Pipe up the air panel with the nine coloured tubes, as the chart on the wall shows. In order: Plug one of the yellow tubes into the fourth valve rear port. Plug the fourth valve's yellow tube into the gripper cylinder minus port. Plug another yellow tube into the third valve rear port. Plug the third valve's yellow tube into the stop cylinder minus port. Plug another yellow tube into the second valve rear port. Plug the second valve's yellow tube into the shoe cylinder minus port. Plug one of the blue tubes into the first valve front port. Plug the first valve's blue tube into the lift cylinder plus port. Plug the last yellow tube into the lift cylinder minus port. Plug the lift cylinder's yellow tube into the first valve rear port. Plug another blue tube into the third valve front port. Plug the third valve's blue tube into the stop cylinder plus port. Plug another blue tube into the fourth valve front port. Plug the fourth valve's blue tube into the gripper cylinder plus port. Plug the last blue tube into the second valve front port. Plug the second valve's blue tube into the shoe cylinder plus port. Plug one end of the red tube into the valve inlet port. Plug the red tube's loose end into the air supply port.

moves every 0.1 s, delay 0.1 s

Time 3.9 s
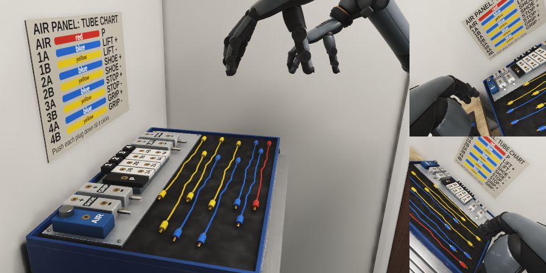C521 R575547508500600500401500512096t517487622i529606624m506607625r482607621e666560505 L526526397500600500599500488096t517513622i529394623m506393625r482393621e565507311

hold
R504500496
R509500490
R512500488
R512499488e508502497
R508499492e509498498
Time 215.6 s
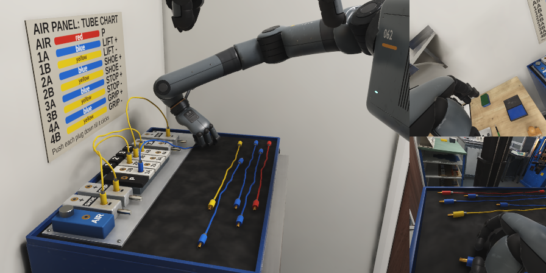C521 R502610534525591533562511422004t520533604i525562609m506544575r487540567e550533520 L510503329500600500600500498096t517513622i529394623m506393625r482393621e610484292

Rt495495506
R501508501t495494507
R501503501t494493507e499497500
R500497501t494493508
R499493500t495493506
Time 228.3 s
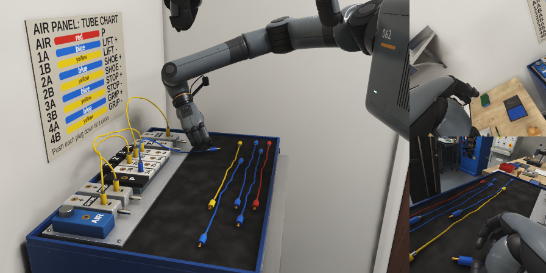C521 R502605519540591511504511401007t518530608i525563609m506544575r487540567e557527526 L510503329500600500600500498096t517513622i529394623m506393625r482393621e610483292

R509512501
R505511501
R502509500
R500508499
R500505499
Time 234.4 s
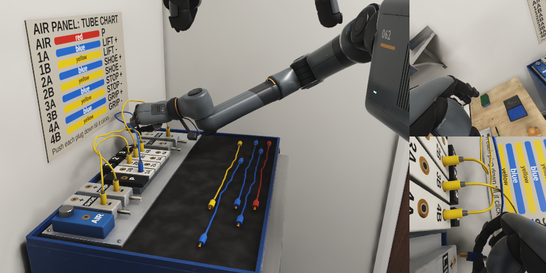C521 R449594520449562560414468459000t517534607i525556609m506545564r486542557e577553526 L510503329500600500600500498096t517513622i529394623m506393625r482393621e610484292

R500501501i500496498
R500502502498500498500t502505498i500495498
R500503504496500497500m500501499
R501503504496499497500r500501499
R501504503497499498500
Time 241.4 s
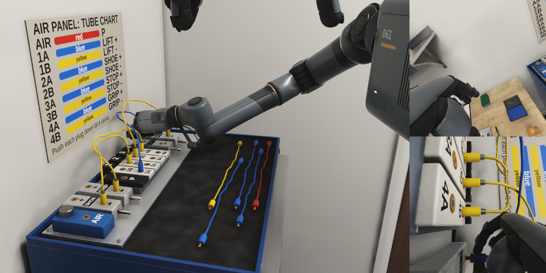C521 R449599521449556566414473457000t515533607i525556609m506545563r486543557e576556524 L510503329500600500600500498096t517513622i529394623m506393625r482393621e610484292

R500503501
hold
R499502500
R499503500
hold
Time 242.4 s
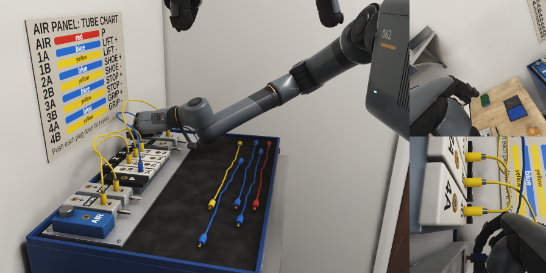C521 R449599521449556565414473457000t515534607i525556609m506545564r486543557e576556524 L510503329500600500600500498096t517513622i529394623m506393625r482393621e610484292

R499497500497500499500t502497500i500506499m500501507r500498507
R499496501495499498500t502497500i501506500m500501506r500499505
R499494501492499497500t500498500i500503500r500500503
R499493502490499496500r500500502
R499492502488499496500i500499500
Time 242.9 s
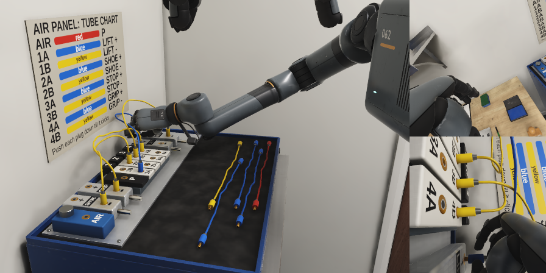C521 R448598521451563560414472458006t518531607i525563608m506544574r487540566e576553526 L510503329500600500600500498096t517513622i529394623m506393625r482393621e610484292

R499491502486499495500
R499492502488499495500
R499493502490499496500t500501500
R499496501492499497500
R500497501494500498500
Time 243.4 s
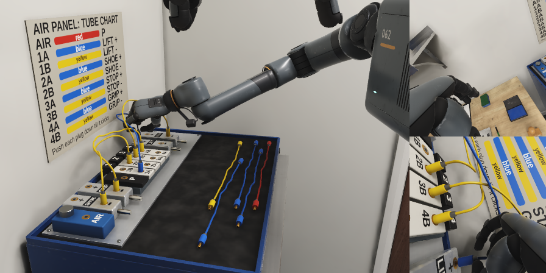C521 R448594521455578543412470464006t517530607i525562608m506544575r487540567e575544530 L510503329500600500600500498096t517513622i529394623m506393625r482393621e610484292

R500498501
hold
hold
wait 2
R500501501500499500500t500504500i499496500
R500502502
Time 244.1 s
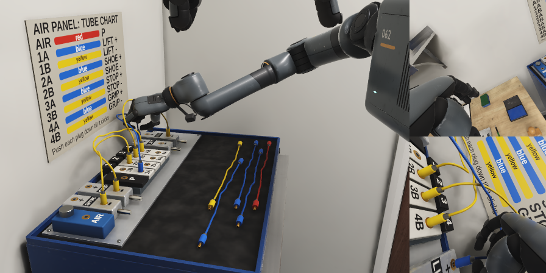C521 R448593522456581539411469465005t517531607i525562608m506544575r487540567e575542530 L510503329500600500600500498096t517513622i529394623m506393625r482393621e610484292

Ri499496500
R500502500t500503500i499496500
R500502500i499496500
Rt500498500i499496500
R500501500i499495500
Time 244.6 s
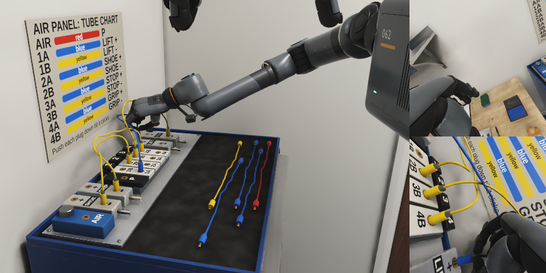C521 R448594522456581539412469464000t517535607i525555609m506544575r487540567e575542530 L510503329500600500600500498096t517513622i529394623m506393625r482393621e610484292

Rt501502499i500498499
Rt501507498i500496498m500499497r500500497
R500502500t502510496i500495496
R500504501t501507497i499496497m500500497r500500497
R500508501t502508497i500494497m500500497r500500497
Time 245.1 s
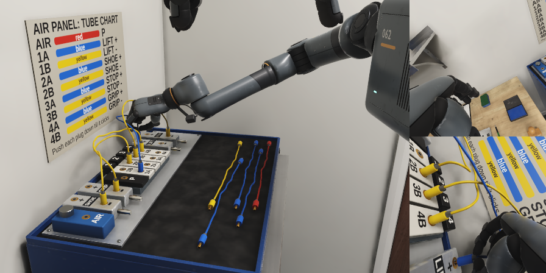C521 R448594522456581539412469464000t516535607i524553608m506544572r487540564e575543530 L510503329500600500600500498096t517513622i529394623m506393625r482393621e610484292

R500510501t502509496i499493496m500500497r500500497
R499512501500500500500t503510496i499492496m500500497r500500497
R499514502t504511495m500500497r500500497
R500516502t504511495i499491495m500500497
R500518503t505511495i499490495m500500497r500501497
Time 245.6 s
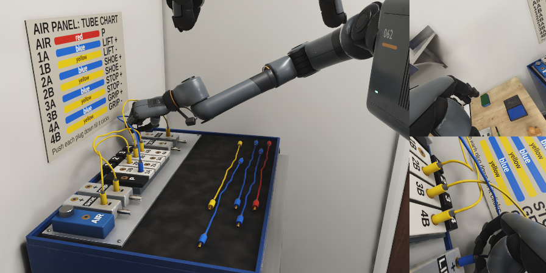C521 R448596522455581539412468464000t514537607i525553607m506544568r487540560e575545529 L510503329500600500600500498096t517513622i529394623m506393625r482393621e610484292

R500516504m500500497
Rm500500497r500501498
hold
hold
R500512503m500501499r500501499
R500509503
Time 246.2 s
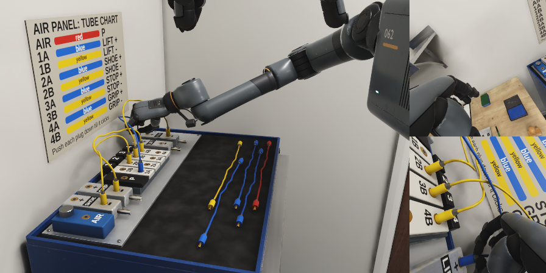C521 R448597522455580539412468464000t514537606i525553607m506544564r487541557e575546529 L511503328499600500600501498096t517513622i529394623m506393625r482393621e610484292

R500504502
R500500502
R500498502
R500496502
hold
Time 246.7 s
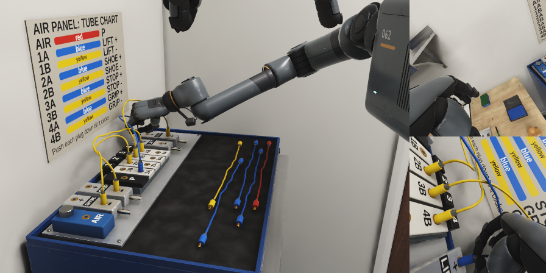C521 R448596522456581539412469464000t515538607i524553608m506545563r486542557e575545530 L510503329500600500600500498096t517513622i529394623m506393625r482393621e610484292

R500497501t504512495i499489494
hold
hold
Rt504512494
R499498501t504513493i499488492e502507498
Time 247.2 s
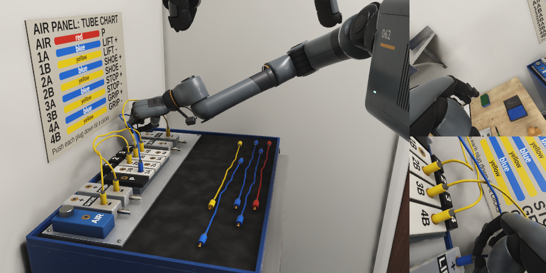C521 R448596522456581539412469464000t515538608i524552609m506545563r486542557e575544530 L510503329500600500600500498096t517513622i529394623m506393625r482393621e610484292

Re505518494
R500498501e507524491
R500497502500501501500t503509495i499492495e507526488
Rt503506497i500494497e506527485
R500497503t503508496i499493496e505529482
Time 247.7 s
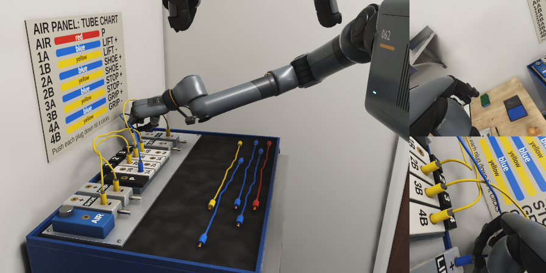C521 R448596522456581539412469465000t515538608i524551609m506545563r486542557e578554526 L509503329500600500600500498096t517513622i529394623m506393625r482393621e610484292

Rt503509495i499492495e503529480
R500497503t503511494i499491494e501528477
R500496503t503512494i499490493e499528473
Rt504514493i499488492e498521477
R500496503
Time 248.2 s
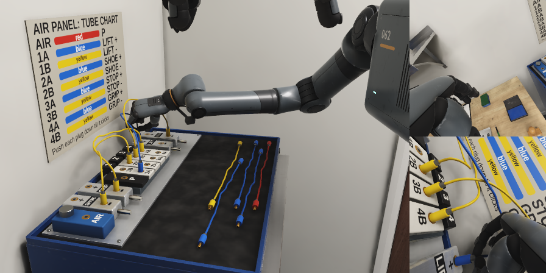C521 R448596522456581538412469464000t515538608i524551609m506545563r486542557e579570514 L509503329500600500600500498096t517513622i529394623m506393625r482393621e610484292

hold
hold
R500497502
hold
Rt503510494i499492494m500500502r500500501
R500498502t502501498i500501498m500499507r500499505
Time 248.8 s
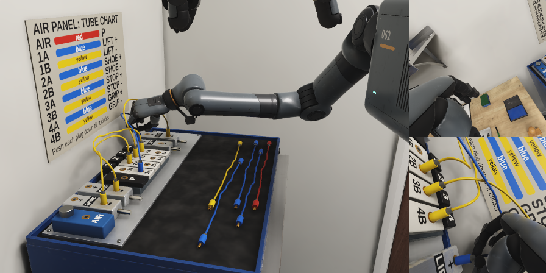C521 R448596522456581538412469465000t515539608i524551609m506545563r486542557e579572511 L509503329500600500600500498096t517513622i529394623m506393625r482393621e610484292

R503497499t502493500i501509499m500500508r500498507
R506494495t502491501i501511500m500501507r500499506
R507490492499496499500t501491500i501510500m500500506r500499505
R507489490498492497500t500496500i500505501r500500504
R507484488497487496500i500501500
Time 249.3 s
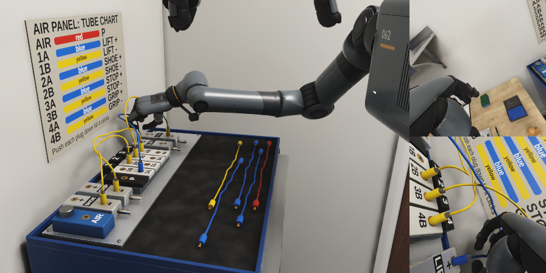C521 R450593520455582536413470462007t517530608i525563609m506545573r487541565e581572512 L510503329500600500600500498096t517513622i529394623m506393625r482393621e609484292

R509480486495483494500i500499500 L500500499
R515479488495478492500e503458533
R521482492495475490500e503458528
R527490499496474489500e502465520
R532497504498474488500e501476513
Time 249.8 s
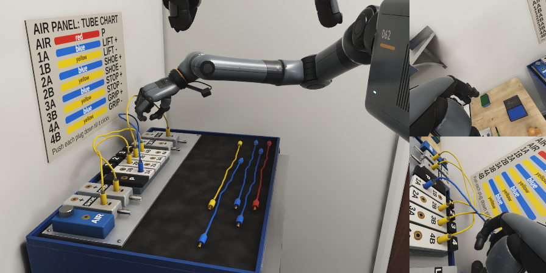C521 R458584514458590514429477434007t517530608i525563609m506544575r487541567e583554527 L510503329500600500600500498096t517513622i529394623m506393625r482393621e610484292

R534502508499474488500 L500500501
R533503509499474488500 L499500501
R533503508499474487500
R533504508499474487500
R533503508499473487500
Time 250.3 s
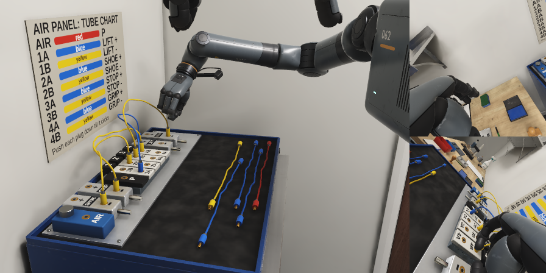C521 R478585517477597496465488407007t517530608i525562609m506544575r487541567e582545531 L510503329500600500600500498096t517513622i529394623m506393625r482393621e610484292

R533504507501474487500
R534504507503474488500
R535504507505474489500
R536504507507474490500
R537504506508474490500e500483505
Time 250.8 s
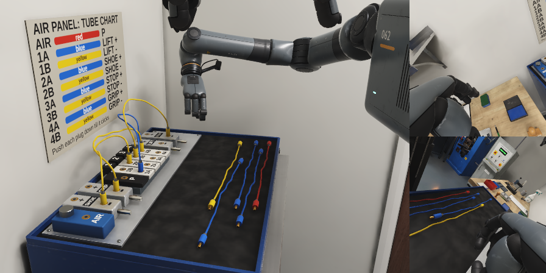C521 R497587520501600495511495401007t517530608i525562609m506544575r487541567e576542531 L509503329500600500600500498096t517513622i529394623m506393625r482393621e610484292

R537505505509474490500e502473508
R536505505509474491500e502469508
R536505505508474491500e505471507
R537504506509474491500e505477505
R531511504509475493500e505487503
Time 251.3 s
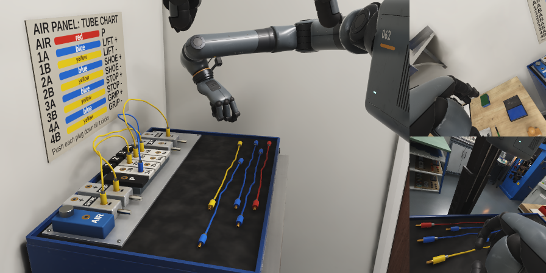C521 R518589524515598516557504418007t517530608i525562609m506544575r487541567e578528535 L510503329500600500600500498096t517513622i529394623m506393625r482393621e610484292

R523519502509475494500e498495500
R513526500509478496500e495506498
R504529498508481498500e492514496
R501526498506486499500e492513496
R500518499504490500500e492505497
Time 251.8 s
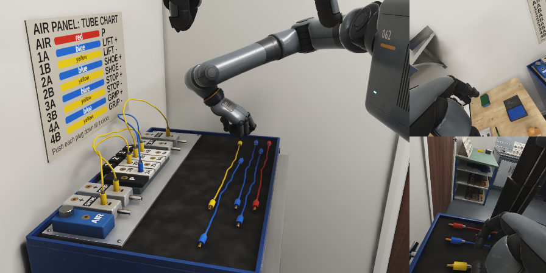C521 R526601525513592537586509450007t517530608i525562609m506544575r487541567e577528535 L510503329500600500600500498096t517513622i529394623m506393625r482393621e610484292

R500510499503494500500e494501498
R501503499e497500499
hold
hold
R502505505499502500500
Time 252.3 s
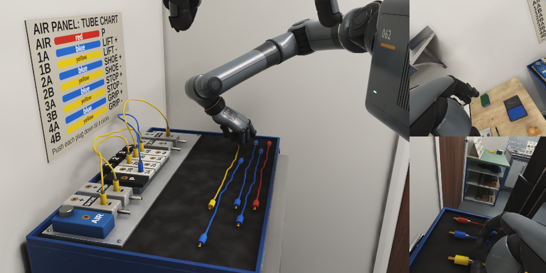C521 R526605525510590542589510456007t517530608i525562609m506544575r487541567e575529534 L510503329500600500600500498096t517513622i529394623m506393625r482393621e610484292

R504510509499503500500
R504511510500503500500
R504510508500503500500
R502509504
R501508501
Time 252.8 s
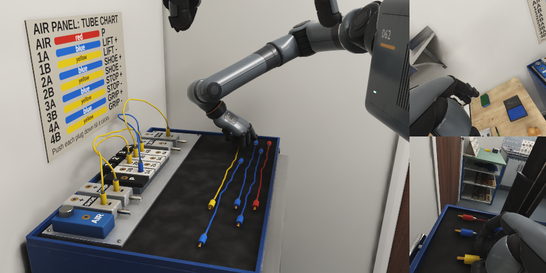C521 R528610529512591540587510452007t517530608i525562609m506544575r487541567e576530534 L510503329500600500600500498096t517513622i529394623m506393625r482393621e610484292

R500507500
R500506500
hold
hold
R501501500t500502500i500497500
Rt500504500i500495500
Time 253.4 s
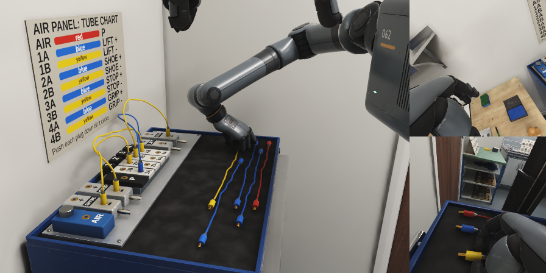C521 R528612529512591541587510452007t517530608i525562609m506544575r487541567e576532534 L510503329500600500600500498096t517513622i529394623m506393625r482393621e610484292

hold
R500501500i500495500
Rt499498500i500499500
Rt500500499i500498498m500500499r500500499
Rt500502499i500497498m500500497r500500497
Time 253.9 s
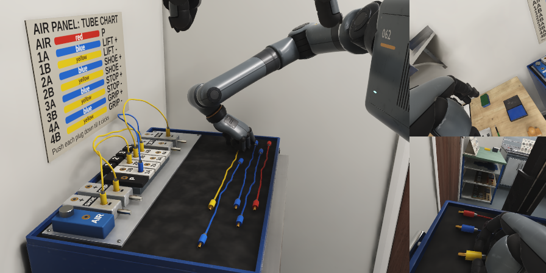C521 R528612529512591541587510452002t518533607i525558609m506544575r487541567e576532534 L510503329500600500600500498096t517513622i529394623m506393625r482393621e610484292

hold
Rt500504499i500497499m500500497r500500497
Rm500500497r500500497
Rm500500497
Rt500503500m500500497r500500497
